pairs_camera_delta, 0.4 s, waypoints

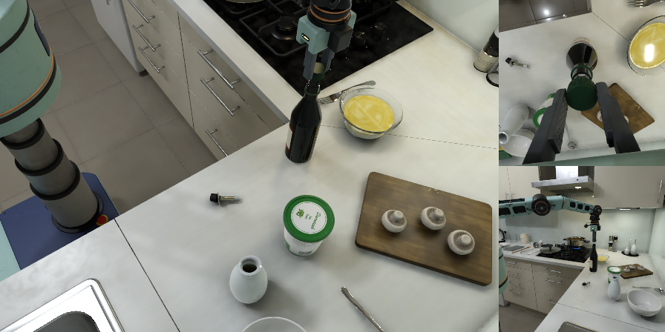R 124 -172 764, -2 55 83, 81 -48 34, 30. Camera 794, 3 -55 -83

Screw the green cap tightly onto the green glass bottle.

position x=+0 y=+18 z=+27 rotation rx=+0.0 ry=+0.1 rz=-0.1 grip=-30
